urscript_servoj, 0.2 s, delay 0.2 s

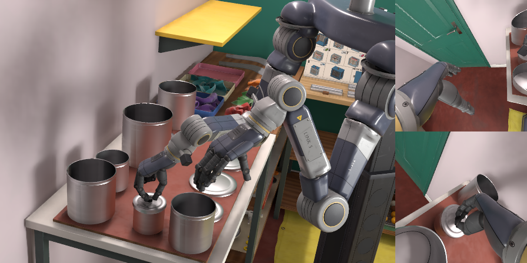R joints 1 20 -30 84 -17 -76 47, 536 -96 115, 0 0 -100, 96 -29 0, 9, tips 15 33 124, 24 56 124, 5 58 125, -10 42 57, -21 41 51. L joints 20 35 -21 121 12 -115 10, 459 202 337, 0 0 -100, -100 0 0, 96, tips 15 12 123, 21 -106 124, 4 -106 125, -13 -107 122, -28 -104 102. Torso joints 728. Base. Camera 896 1106 910, -34 -84 -42, -94 33 9
servoj([0.0239, 0.3565, -0.5323, 1.4676, -0.2893, -1.3184, 0.8193]) # right
rq_move(232) # right
set_thumb([0.015, 0.033, 0.124]) # right
set_index([0.024, 0.056, 0.124]) # right
set_middle([0.005, 0.058, 0.125]) # right
set_ring([-0.010, 0.042, 0.057]) # right
set_little([-0.021, 0.041, 0.051]) # right
servoj([0.3483, 0.6050, -0.3582, 2.1082, 0.2128, -2.0138, 0.1764]) # left
rq_move(0) # left
set_thumb([0.015, 0.012, 0.123]) # left
set_index([0.021, -0.106, 0.124]) # left
set_middle([0.004, -0.106, 0.125]) # left
set_ring([-0.013, -0.107, 0.122]) # left
set_little([-0.028, -0.104, 0.102]) # left
set_torso([0.728])
set_base([0.000, 0.000, 0.0000])

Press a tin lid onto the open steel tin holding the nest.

servoj([0.0234, 0.3612, -0.5301, 1.4838, -0.2855, -1.3362, 0.8116]) # right
rq_move(255) # right
set_thumb([0.016, 0.050, 0.118]) # right
set_index([0.022, 0.049, 0.122]) # right
set_middle([0.005, 0.048, 0.121]) # right
set_ring([-0.010, 0.042, 0.056]) # right
servoj([0.3486, 0.6045, -0.3581, 2.1095, 0.2129, -2.0143, 0.1763]) # left
set_base([0.000, 0.000, 0.0001])
